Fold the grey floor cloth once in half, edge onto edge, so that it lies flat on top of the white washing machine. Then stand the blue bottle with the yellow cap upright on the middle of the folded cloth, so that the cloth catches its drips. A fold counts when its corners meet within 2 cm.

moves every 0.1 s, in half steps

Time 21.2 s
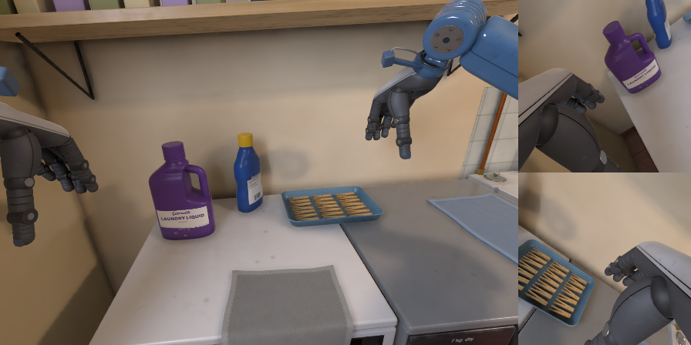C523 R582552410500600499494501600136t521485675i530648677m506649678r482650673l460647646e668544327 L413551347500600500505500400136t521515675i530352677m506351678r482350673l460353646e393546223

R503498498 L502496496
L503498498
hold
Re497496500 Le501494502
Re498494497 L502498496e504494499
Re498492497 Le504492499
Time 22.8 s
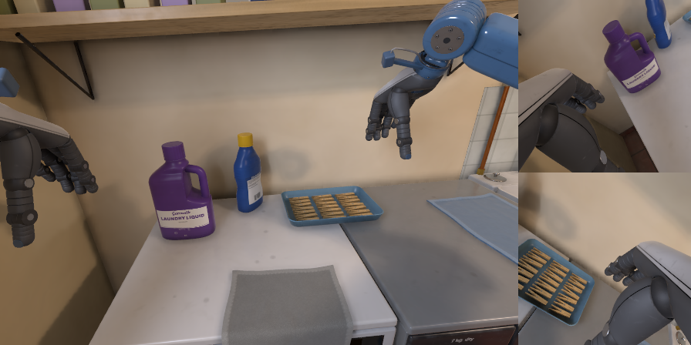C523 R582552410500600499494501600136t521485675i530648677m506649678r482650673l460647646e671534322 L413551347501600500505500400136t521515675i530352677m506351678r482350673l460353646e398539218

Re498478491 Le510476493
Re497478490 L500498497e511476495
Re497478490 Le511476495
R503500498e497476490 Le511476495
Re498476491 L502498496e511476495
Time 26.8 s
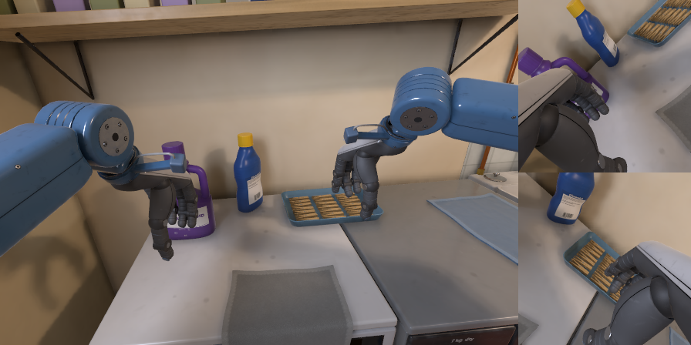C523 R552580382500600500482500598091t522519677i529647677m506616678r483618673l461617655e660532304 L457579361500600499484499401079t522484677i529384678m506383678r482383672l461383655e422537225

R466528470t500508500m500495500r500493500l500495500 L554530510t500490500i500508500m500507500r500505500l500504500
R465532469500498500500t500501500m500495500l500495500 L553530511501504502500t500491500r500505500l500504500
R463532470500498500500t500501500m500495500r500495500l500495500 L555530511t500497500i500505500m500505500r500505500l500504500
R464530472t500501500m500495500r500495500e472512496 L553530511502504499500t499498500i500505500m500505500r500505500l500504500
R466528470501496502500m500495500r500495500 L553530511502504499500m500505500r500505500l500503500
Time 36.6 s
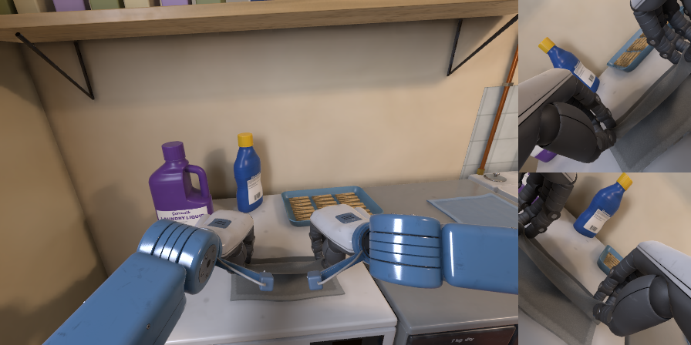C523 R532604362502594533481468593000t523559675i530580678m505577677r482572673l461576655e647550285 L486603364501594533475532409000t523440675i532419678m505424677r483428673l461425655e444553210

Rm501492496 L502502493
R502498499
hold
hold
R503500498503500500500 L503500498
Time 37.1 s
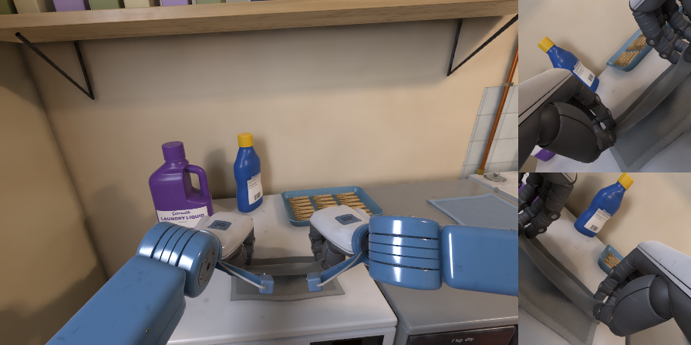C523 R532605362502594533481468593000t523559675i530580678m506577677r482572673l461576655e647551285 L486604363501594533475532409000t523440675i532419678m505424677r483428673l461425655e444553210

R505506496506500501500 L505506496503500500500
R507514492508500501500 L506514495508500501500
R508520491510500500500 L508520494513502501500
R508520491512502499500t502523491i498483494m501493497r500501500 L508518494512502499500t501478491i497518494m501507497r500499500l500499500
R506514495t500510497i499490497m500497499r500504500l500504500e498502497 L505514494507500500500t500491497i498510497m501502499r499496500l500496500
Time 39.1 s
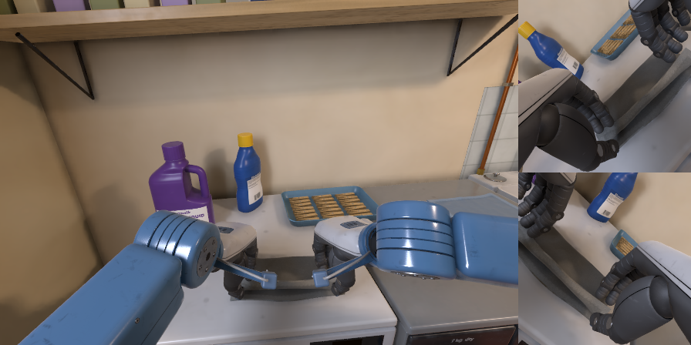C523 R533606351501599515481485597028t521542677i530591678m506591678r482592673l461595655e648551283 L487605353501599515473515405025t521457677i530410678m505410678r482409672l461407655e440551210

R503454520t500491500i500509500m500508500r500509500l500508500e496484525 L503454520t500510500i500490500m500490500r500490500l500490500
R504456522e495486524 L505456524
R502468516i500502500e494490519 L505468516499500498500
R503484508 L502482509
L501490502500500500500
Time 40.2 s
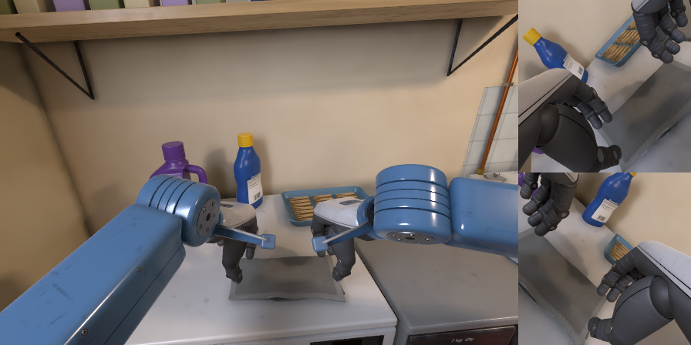C523 R533599355500599515481486597040t521536677i530597678m506597678r482598673l461601655e649549287 L487598358501599514473513405042t521465677i530402678m505402678r482401673l461398655e438550218

R504520465509500498500t501505499i500498500m500499500r500494500l500494500
R504526458510500500500t500501500i500499500r500498500l500499500
R505528456510500500500t500503500i500498500m500497500r500498500l500498500e507514472
R504528462510500500500t500503500i500495500m500495500r500497500l500497500e505510476
R503526473t500504500l500496500e501508482
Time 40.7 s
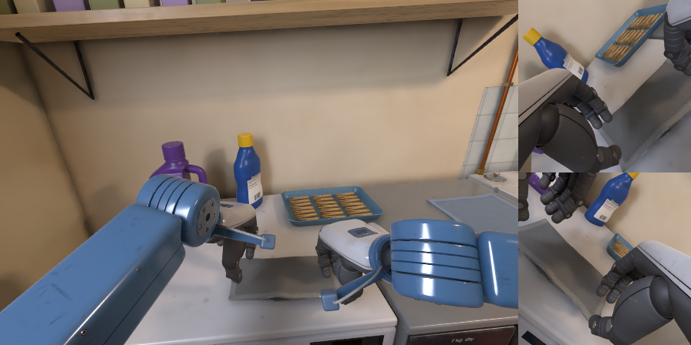C523 R534606346501597523482477596031t521540677i530593678m506593678r482593673l461596655e651553279 L487597358501599514473513405042t521465677i530402678m505402678r482401673l461398655e438550218

R503524483503500500500t500505499i500498500m500499500e499508488
R502522493t501512497i500495498m500498499e496504495
R502516499t500500501i500499500m500499500
R502508499t500501500i500498500
R503504498t499494502i500503501m500501501
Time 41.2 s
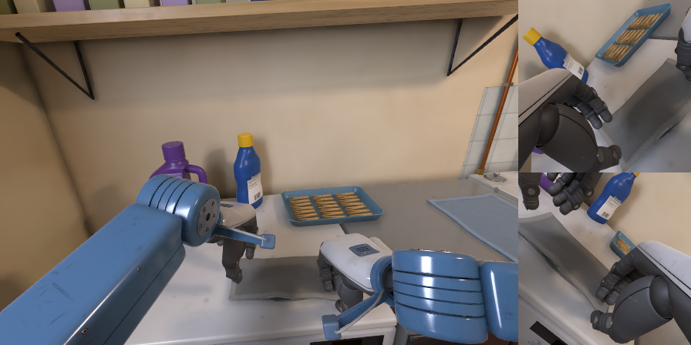C523 R534611344501597525482476595022t522546676i530589678m506590678r482591673l461594655e651554277 L487598358501599514473513405042t521465677i530402678m505402678r482401673l461398655e438550218

Ri500501500m500500501
R502498499m500499500
hold
Rt500497500
R503500500
R504500502t500496500
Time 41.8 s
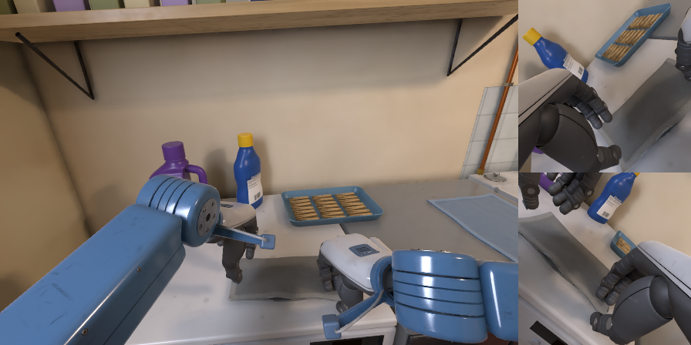C523 R534611345501597524482476595024t521544676i530590678m506589678r482591673l461594655e651554277 L487598358501599514473513405042t521465677i530402678m505402678r482401673l461398655e438550218

R505500506
R505500511t500497501
R506500515t499498501
R507500517
R507502517t499500501
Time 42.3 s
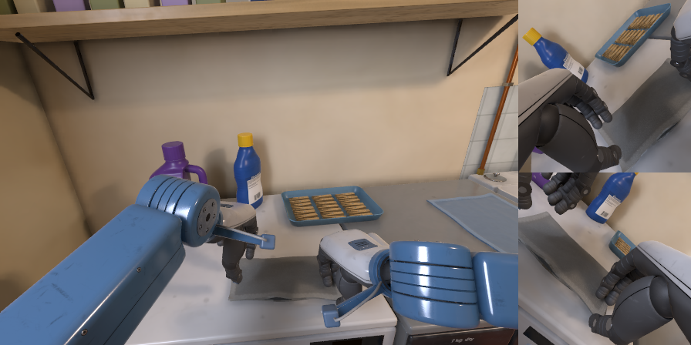C523 R535611347501597524482477595027t522541677i530590678m506589678r482591673l461594655e651553278 L487598358501599514473513405042t521465677i530402678m505402678r482401673l461398655e438550218

R506502515
R507502512t499501500
R506502508
R505502504
R504502502
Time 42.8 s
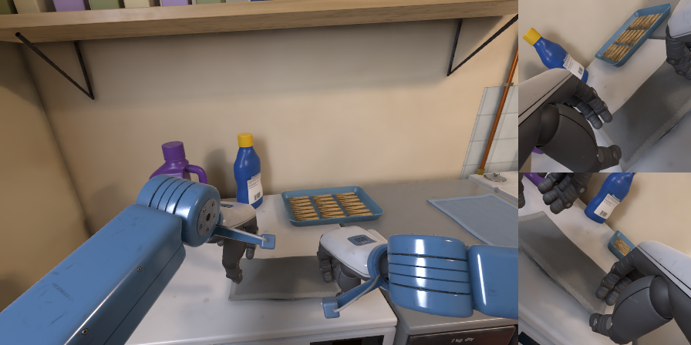C523 R535611350501597524482477595026t521543677i530590678m506589678r482591673l461594655e651553279 L487598358501599514473513405042t521465677i530402678m505402678r482401673l461398655e438550218

Rt499501500
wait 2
R504498499
R503492500t500499500m500501500
R501480504500500500500t500498500i500501501m500502500r500501500l500501500
R499466508497500500500t501499500i500500501m500501500r499500500l500500499e497488522
R499456516490500500500t501497500i500503500m500503500r500503500l500503500
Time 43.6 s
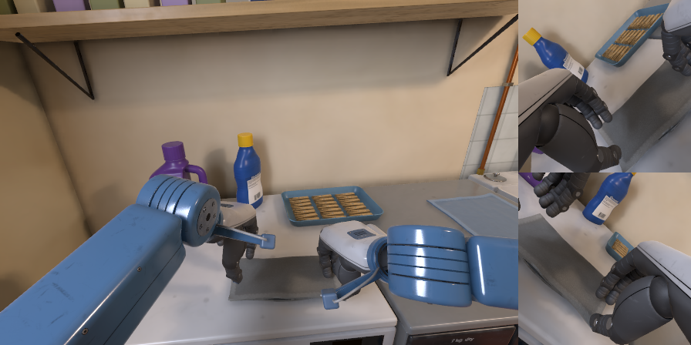C523 R535608351501597524482477596027t521542677i530591678m506591678r482591673l461594655e651552281 L487598358501599514473513405042t521465677i530402678m505402678r482401673l461398655e438550218

R498450524486500501500t501500500i500499500m500499500r501500500l500499500
R498454524487500499500t500497500i500503500m500503500r500503500l500503500
R499466516490500500500t500495500i500505500m500505500r500505500l500505500
R500480507m500506500
hold
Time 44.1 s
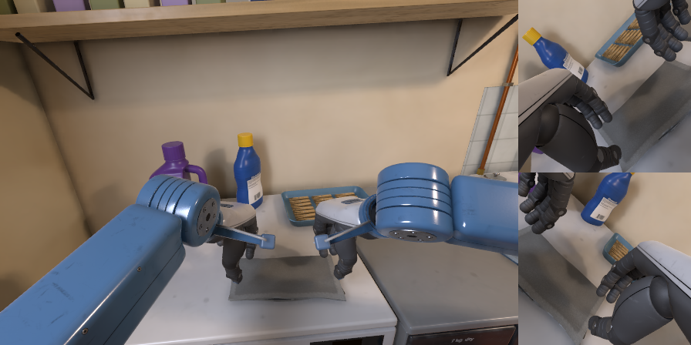C523 R534599356501599514482486597035t521538677i530595678m506595678r482596673l461599655e649549287 L487598358501599514473513405042t521465677i530402678m505402678r482401673l461398655e438550218

hold
hold
hold
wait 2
R503500500
hold
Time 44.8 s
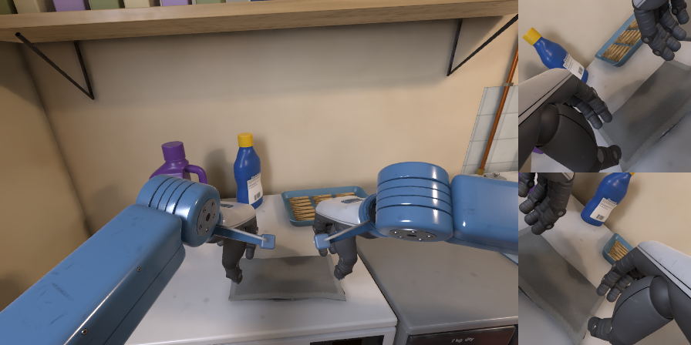C523 R534599356501599514482486597039t521536677i530597678m506597678r482597673l461600655e649549287 L487598358501599514473513405042t521465677i530402678m505402678r482401673l461398655e438550218

hold
hold
R501500492503500500500t500501500i500499500m500498500r500499500l500499500
R501506482506500501500t500504500i500498500r500498500l500498500
R501512472510500500500t500505500i500495500m500495500r500495500l500495500e505508486
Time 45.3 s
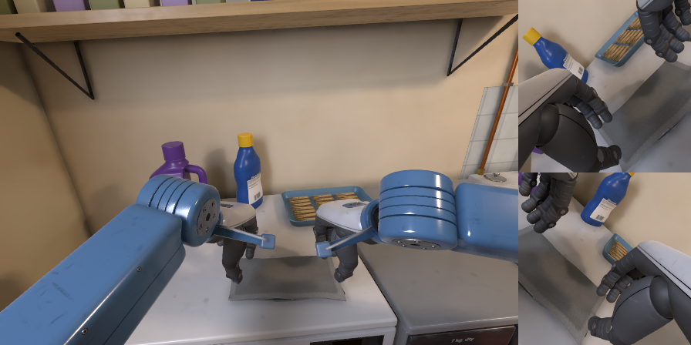C523 R534600354501599517482484597036t521538677i530595678m506596678r482596673l461599655e650549286 L487598358501599514473513405042t521465677i530402678m505402678r482401673l461398655e438550218

R501516464513500501500t500508498i500496499m500499499r500494500l500494500
R502516462514500499500t500502500i500499500m500499500r500499500l500499500
R502518462514500499500t500503500i500497500m500497500r500498500l500498500
R501518464514500499500t500502501i500497501m500495501r500495500l500495500
R502520466514500499500t500504500i500495500m500495500r500495500
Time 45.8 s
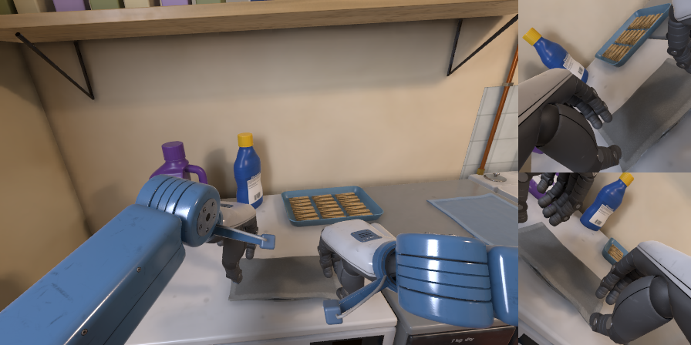C523 R534604346501596528482472594026t521544677i530591678m506591678r482591673l461594655e651553279 L487598358501599514473513405042t521465677i530402678m505402678r482401673l461398655e438550218

R503522473510500500500t500505500i500494500m500495500r500495500l500494500e501508484
R501522482506500501500t500505500i500494500m500494500r500496500l500496500
R502522493t500507498i500496499m500498499
R502524496t501516495i500491497m500495498
R502516503t500501500i500499500m500499500
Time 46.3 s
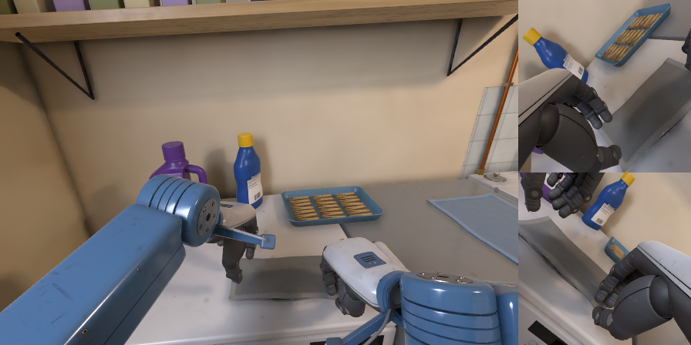C523 R534611343501594533482468593003t522557674i530580676m506584677r482584673l461587655e651555275 L487598358501599514473513405042t521465677i530402678m505402678r482401673l461398655e438550218

R503508508t500504499i500497499m500497500
R504500512t501506498i500496499m500497499
R503498515t500494502i500503501m500500501
R505496516m500502501
R505496516t499490503
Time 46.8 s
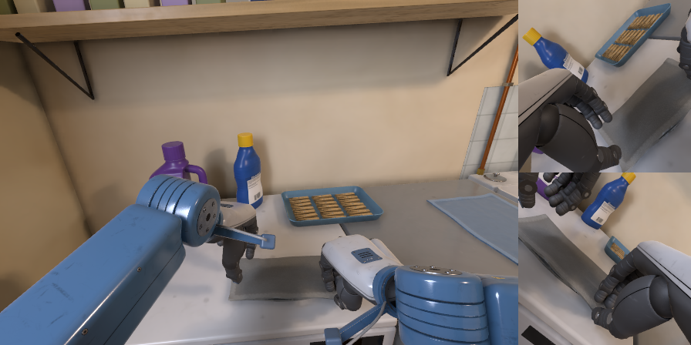C523 R535611347501594533482468593010t522552676i530583678m506583678r482584673l461587655e651555276 L487598358501599514473513405042t521465677i530402678m505402678r482401673l461398655e438550218

R506498515502500499500
R506500515e499492516
R503500515t499498500
R505500516
R504500512
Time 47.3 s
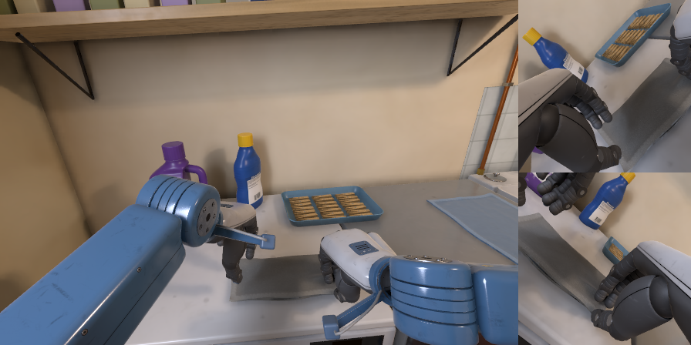C523 R535611351502594533482467593013t521550676i530584678m506584678r482584673l461587655e651553279 L487598358501599514473513405042t521465677i530402678m505402678r482401673l461398655e438550218

R504500509
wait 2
Rt500499501
hold
R503500500498500501500t500496501i500502500m500502500r500502500l500502500
R502500503493500500500t500495501i500503500r500503500l500503500
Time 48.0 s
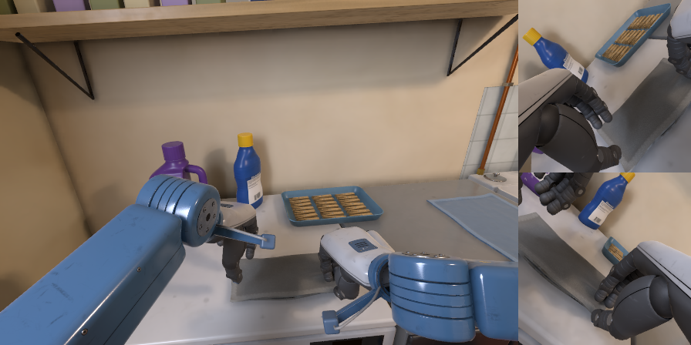C523 R536611352501594533482468593013t521549677i530584678m506584678r482585673l461587655e651553279 L487598358501599514473513405042t521465677i530402678m505402678r482401673l461398655e438550218

R503500508487500499500t500496500i500501500m500501500r500501500l500501500
R502500509486500501500t500493500i500503500m500503500r500503500l500503500
R502500509486500501500t500495500i500501500m500501500r500501500l500501500
R502500509488500501500t499492500i500504500m500504500r500504500l500504500
R500500507491500502500t499494501i500502500m500502500r500502500l500502500
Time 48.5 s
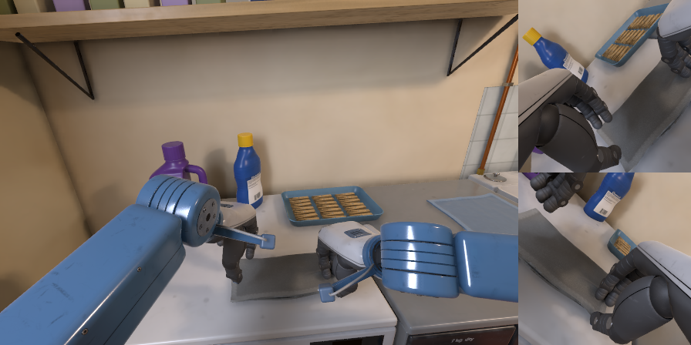C523 R535612354501598521482480596022t521544676i530587678m506587678r482588673l461591655e650551282 L487598358501599514473513405042t521465677i530402678m505402678r482401673l461398655e438550218

R500500507493500500500t500491501i500505500m500505500r500505500l500505500
R500500507493500500500t500494501i500502500m500502500r500502500l500502500
R502500506493500500500t500491500i500505500m500505500r500505500l500505500
R502500506493500500500t500494500i500502500m500502500r500501500l500501500
R502500506t500491500i500505500m500505500r500504500l500504500
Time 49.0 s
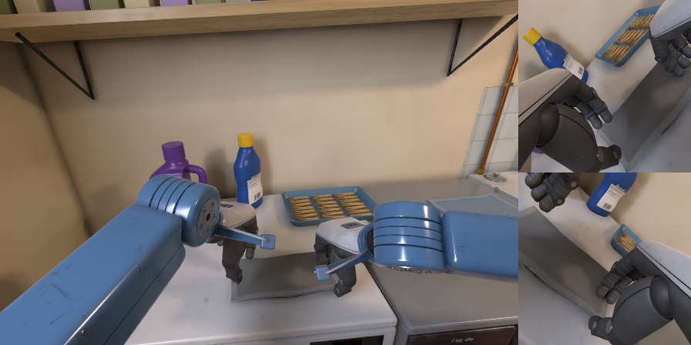C523 R535612356501599513482487597034t521537676i530593678m506593678r482594673l461597655e649550285 L487598358501599514473513405042t521465677i530402678m505402678r482401673l461398655e438550218

R502498506498500501500i500503500m500503500
R501498504498500501500t500491500i500505500m500506500r500506500l500506500e497492512
R501500504t500494500i500503500m500503500r500503500l500503500
R500500507497500500500t500492500i500506500m500505500r500505500l500506500
R502500506t500495500i500504500l500503500
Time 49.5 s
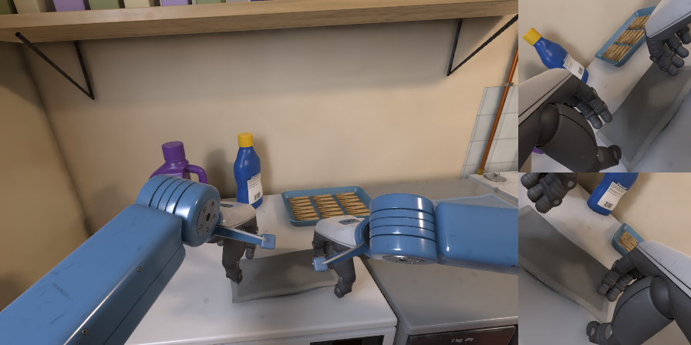C523 R535612358501599511482489598049t521528676i530599678m506599678r482599673l461602655e648549287 L487598358501599514473513405042t521465677i530402678m505402678r482401673l461398655e438550218

R502498506t500493500i500506500m500506500r500506500l500506500
R501498504500500500500t500496501i500503500m500504500r500504500l500503500
R499498506t500494501i500506500m500506500r500506500l500506500
R501498504498500501500t500496501i500503500m500503500r500503500l500503500
R502500506t500494500i500506500m500506500r500506500l500506500
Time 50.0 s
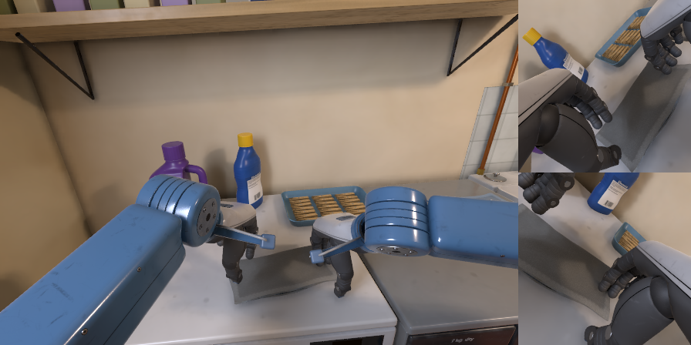C523 R535612360501600509482491598064t521521677i530606678m505607678r482607673l461610655e647548288 L487598358501599514473513405042t521465677i530402678m505402678r482401673l461398655e438550218

R502500506t500497500i500502500m500502500r500502500l500502500
R501500504500500500500t500495500i500505500m500505500r500505500l500505500
R501500504t500498500i500503500m500502500r500502500l500503500
R502500506500500500500t501495499i500506500m500506500r500506500l500506500
R502500506t501498499i500503500m500503500r500503500l500502500
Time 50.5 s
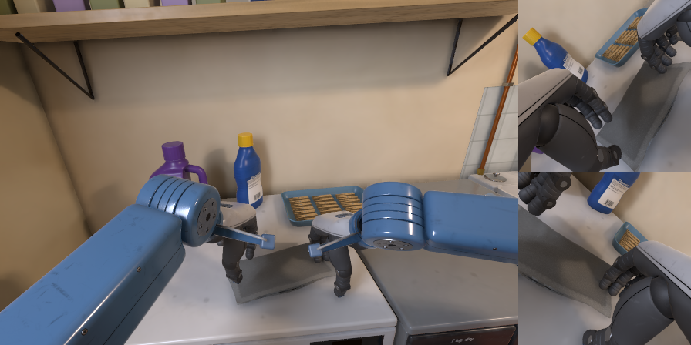C523 R534612362501600508482492598074t521516677i530611678m505611678r482612673l461615655e647548289 L487598358501599514473513405042t521465677i530402678m505402678r482401673l461398655e438550218

R500498507t500496499i500505500m500505500r500505500l500505500
R499498506500500500500t500499500i500503500r500502500l500502500
R501498504t500497500i500506500m500505500r500505500l500505500
R501498504t500502501i500502500m500502500r500502500l500501500
R501498504t500499501i500505500m500505500r500505500l501504500
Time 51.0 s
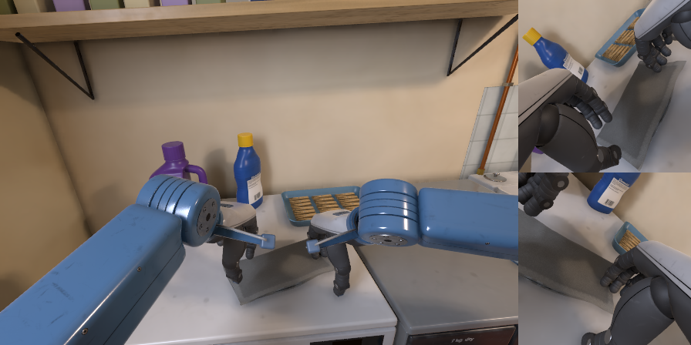C523 R534612364501600507482493598086t522511676i530619678m505618678r482619673l460622655e646547290 L487598358501599514473513405042t521465677i530402678m505402678r482401673l461398655e438550218

R501496504498500501500t500496501i500506500m500507500r500507500l500506499
R502490503t500492500i500509500m500509500r500509500l500508498
R503482500t500499500i500501500m500501500r500501500l500501500
R503474498t500499500i500502500m500501500r500501500l500501500
R506468495498500501500t500502500i500499500m500498500r500499500l500498501
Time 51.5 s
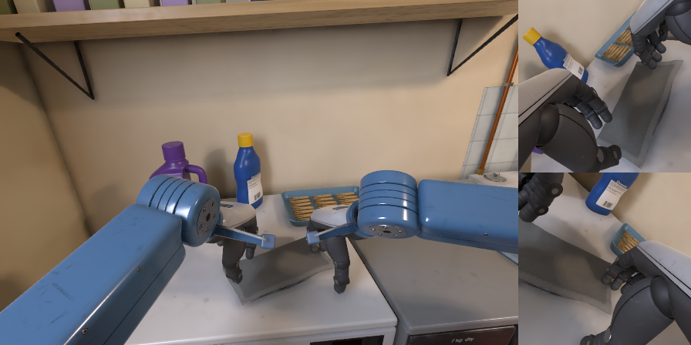C523 R534609365500600507482494598096t522507677i530624678m505625678r482625673l461628655e646547291 L487598358501599514473513405042t521465677i530402678m505402678r482401673l461398655e438550218

R510468493496500501500t500503500i500499500r500497500l500497501e508488514
R512470493494500499500t500509500i500495500m500498500r500494500l500494500
R512472493494500499500t500502500i500498500m500497500r500498500l500498500
R513474491493500500500t500502500i500497500m500496500r500498500l500499499
R511478492t500505500i500497500m500498500l500501500
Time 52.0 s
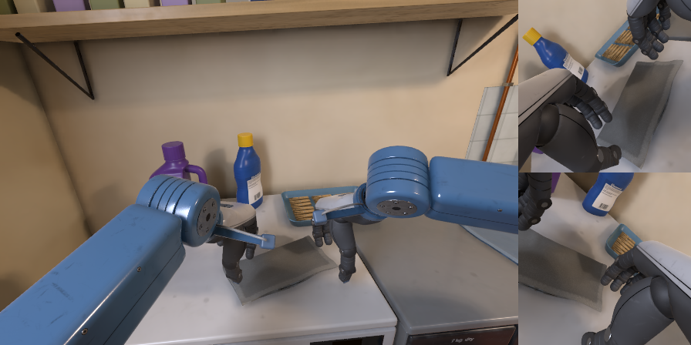C523 R536602363500600503482497598088t522512677i530622678m505622678r482622673l461624655e649545293 L487598358501599514473513405042t521465677i530402678m505402678r482401673l461398655e438550218

R508482494496500501500t500501500i500499500
R505490496t500503500i500498500m500498500
Rt500498500i500501500m500499500
hold
Ri500501500
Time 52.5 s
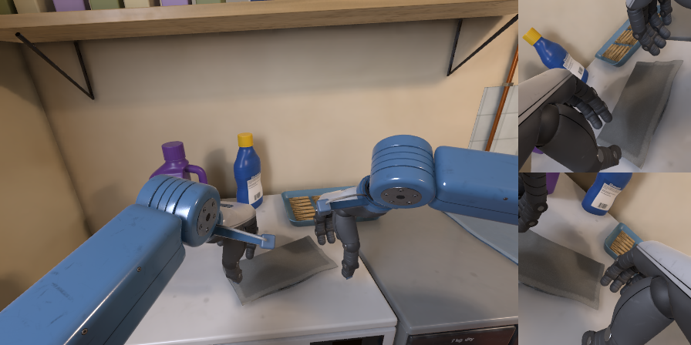C523 R537599362500600500482500598085t522514677i530620678m505620678r482621673l461624655e650544293 L487598358501599514473513405042t521465677i530402678m505402678r482401673l461398655e438550218

hold
R505496496 L504492505502502503500
R509494496 L505488514504506505500t500502500i500499500m500499500r500499500l500499500
R515490494 L506480525506510508500
R522488493 L506472535509512513500i500499500m500499500r500499500l500499500
R528484491 L508464548512518516500t500502500i500498500m500498500r500498500l500498500
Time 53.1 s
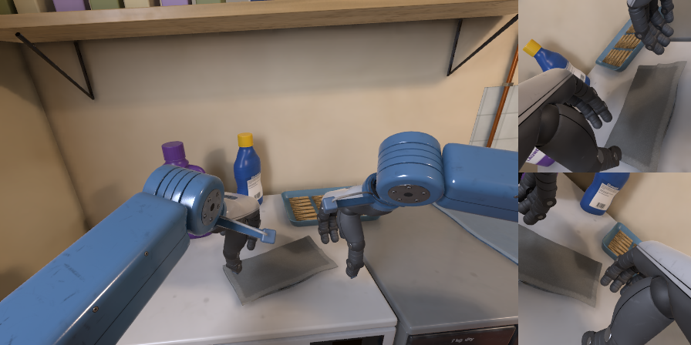C523 R540598361500600500482500598085t522513677i530620678m505620678r482621673l461624655e653544293 L488594363495598518466516407044t521467676i530401678m505401678r482400673l461398655e437549223

R533482491 L511458559514522519500
R533480491e530490503 L510452564515522521500t501503500i500497500m500497500r500497500l500497500
R534480490 L510452567517524523500t501501500i500499500r500499500
R536478488 L510452567518526521500t500503500i500497500m500497500r500497500l500497500
R536480488 L510452567518526521500t500501500i500499500m500499500r500499500
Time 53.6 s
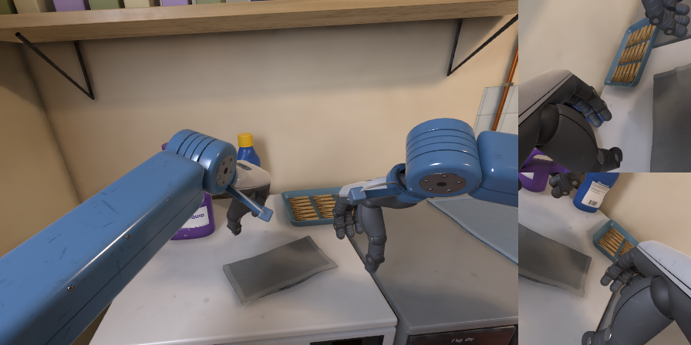C523 R549593359500600500482500598085t522513677i530620678m505620678r482621673l461624655e662542291 L489583382482592534444519419050t521469676i530398678m505397678r482397673l460394655e433544240

R533480488 L510452567518524521500t500504500i500496500m500497500r500496500l500496500
R532482489 L511450569518524521500t500502500i500499500m500499500r500499500l500499500
R527484493 L511450572515524521500t500504500i500496500m500496500r500496500l500496500
R521486495 L510448577517526520500t500501500i500499500m500499500r500499500l501499500e498468571
R515490497 L509446580517526520500t500504500i500496500m500496500r500496500l501496500
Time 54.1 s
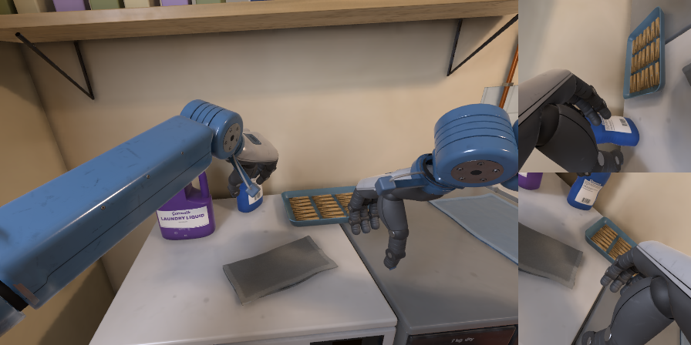C523 R556589357500600500482500598085t522513677i530620678m505620678r482621673l461624655e668541289 L491570403473581552424516437058t521473676i530394678m505394678r482393673l461390655e431536257

R509494496 L510444582517524520500t500501500i500499500m500499500r500499500l500499500
L510440584517524520500t500505500i500496500m500496500r500496500l500496500
L510442584517524520500t500501500i500499500m500499500r500499500l500499500
R502498499 L509442583516522518500t500505500i500496500m500496500r500496500l500496500
L510446577515522517500t500501500i500499500m500499500r500499500l500499500
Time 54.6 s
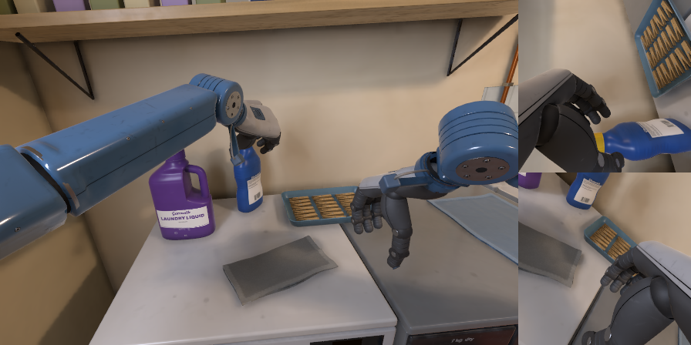C523 R557588357500600500482500598085t522513677i530620678m505620678r482621673l461624655e669540289 L493555427472567569410507457065t521477676i530390678m505390678r482390673l461386655e431524276

L509454566513520515500t500504500i500496500m500496500r500496500l500496500
L506462552511516512500t500501500i500499500m500499500r500499500l500499500
L506472535509510508500t500504500i500496500m501496500r500496500l500496500
L504480522506506505500
L503490508m500498500
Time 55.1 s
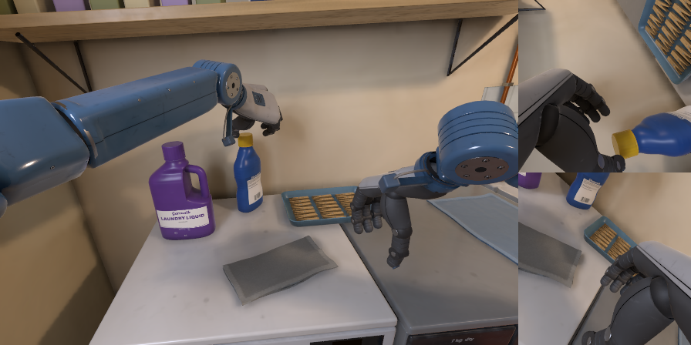C523 R557588357500600500482500598085t522513677i530620678m505620678r482621673l461624655e669540289 L494546441474557578405500468074t521481676i530386678m506385678r482385673l461381655e432515287

L502496499500502500500
hold
hold
L500502503
L496508511t501499500i500501500m500501500r500501500l500502500
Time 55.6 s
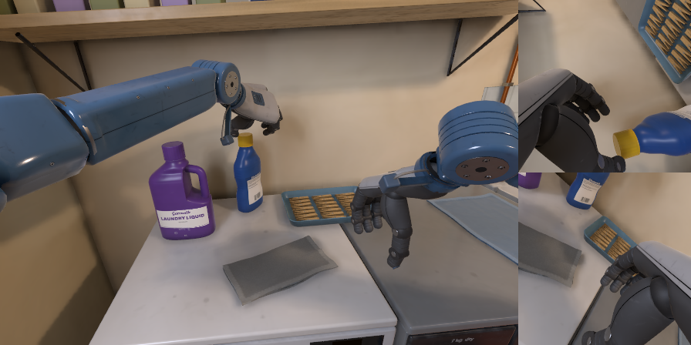C523 R557588357500600500482500598085t522513677i530620678m505620678r482621673l461624655e669540289 L493546441474557578405500469076t521482676i530385678m505385678r482384673l461381655e432515287

L491516519
L488522524t500498500i500502500m500502500r500502500l500500499
L487524527t500497500m500501500r500502500l500502500
L490522527t500491500i500504500m500502500r500504500l500503500
L492520526t500498500i500503500m500503500r500503500l500503500
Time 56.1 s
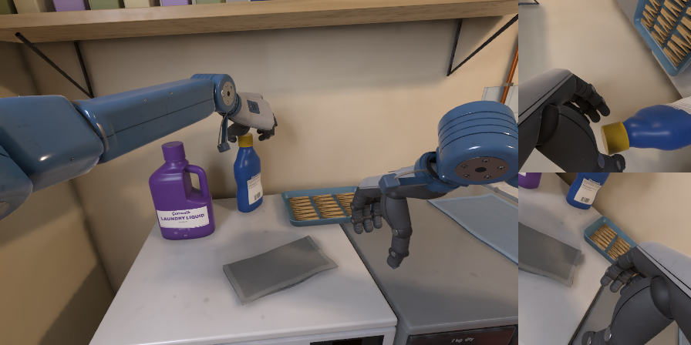C523 R557588357500600500482500598085t522513677i530620678m505620678r482621673l461624655e669540289 L490553448474558578405500469070t521478676i530387678m505387678r482387673l461384655e435513291

L495516524t500495500i500503500r500503500l500503500
L496512515t501490499i499507499m500505499r500501500
L502506509t500501500i500501500m500501500
L501500502
hold
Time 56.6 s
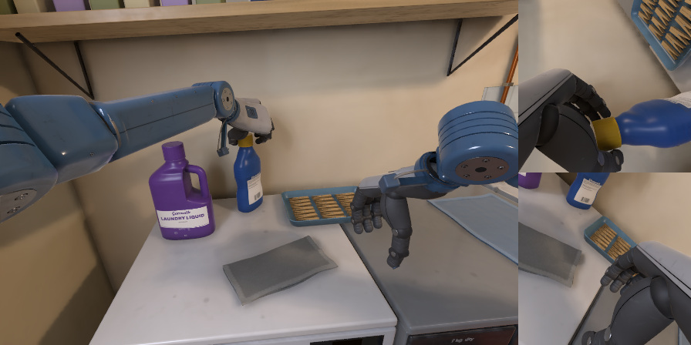C523 R557588357500600500482500598085t522513677i530620678m505620678r482621673l461624655e669540289 L489556453475557578405500469062t521474676i530392678m505391678r482389673l461387655e438513294

hold
Lt500496500i500504500m500504500r500504500l500503500
Li500505500m500505500r500505500l500504500
Li500505500m500505500r500505500l500504500
Lt500496500i500505500m500505500r500505500l500504500
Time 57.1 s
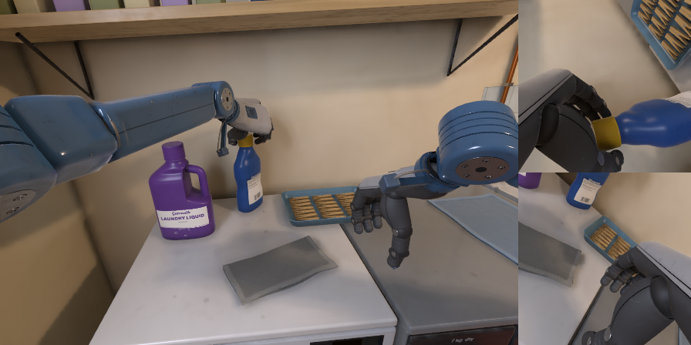C523 R557588357500600500482500598085t522513677i530620678m505620678r482621673l461624655e669540289 L488556453474557578405500469056t521473676i530396678m506395678r482394673l461390655e438513294

L503496498i500505500m500505500r500505500l500505500
Lt500497500i500505500m500505500r500505500
Lt500496500i500505500m500505500r500505500l500505500
Li500505500m500505500r500505500l500505500
Lt500501500i500505500m500505500r500505500l501505500
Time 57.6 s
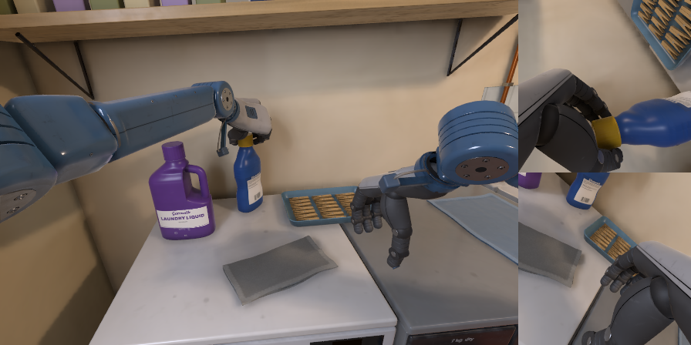C523 R557588357500600500482500598085t522513677i530620678m505620678r482621673l461624655e669540289 L488556453474557578405500469045t522469677i530403678m506403678r482402673l460398655e438513294

Li500505500m500505500r500505500l501505500
Li500505500m500505500r500505500l500505500
Li500505500m500505500r500505500l500505500
Li500505500m500505500r500505500l500505500
Li500501500m500505500r500505500l500505500
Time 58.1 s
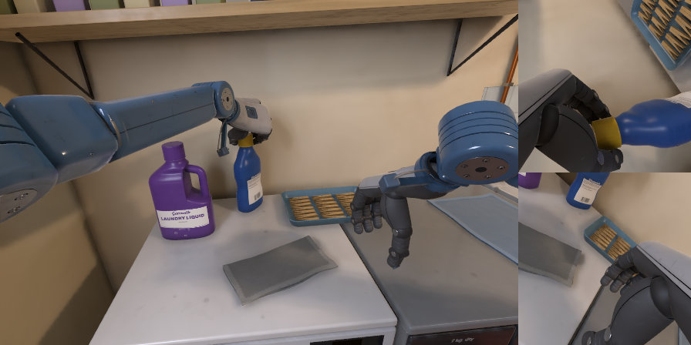C523 R557588357500600500482500598085t522513677i530620678m505620678r482621673l461624655e669540289 L489556453474557578405500469040t521471677i530410678m506411678r482410673l461405655e438513295

Lm500505500r500505500l500505500
Lm500505500r500505500l500506500
Lm500505500r500505500l500506500
Lm500505500r500505500l500506500
Lm500505500r500505500l500506500
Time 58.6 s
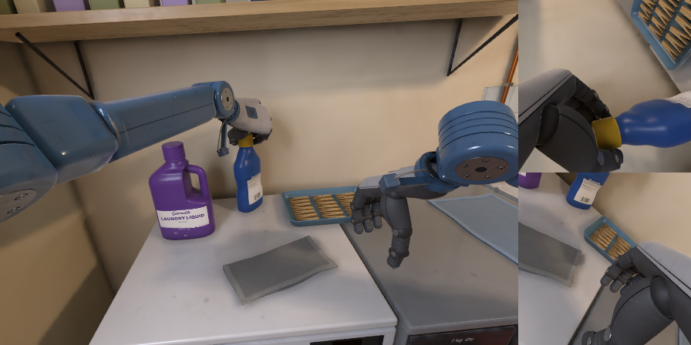C523 R557588357500600500482500598085t522513677i530620678m505620678r482621673l461624655e669540289 L488556453474557578405500469037t521471677i530409679m506418678r482417673l461414655e438513294

Lm500505500r500505500l500506500
Lt500495500i500502500m500501500r500502500l500502500
Lt501485498i499507498m500502498
Lt501480496i499510497m500503497
Lt501479496i499511497m501506497
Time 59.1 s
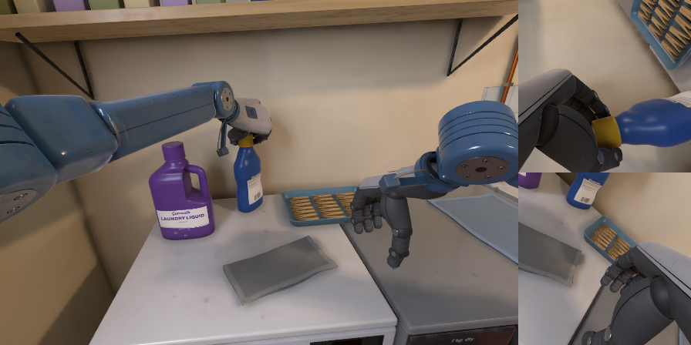C523 R557588357500600500482500598085t522513677i530620678m505620678r482621673l461624655e669540289 L488556453474557578405500469031t521467676i530410678m505420678r482421673l460418655e438513294

Lt502478495i500513496m501507497
Lt502477495i500515496
Lt502475494i500517495m500509496r500501500
Ll500501500
Lt502472493i499519494m500510496
Lt502468491i498521493m501510496
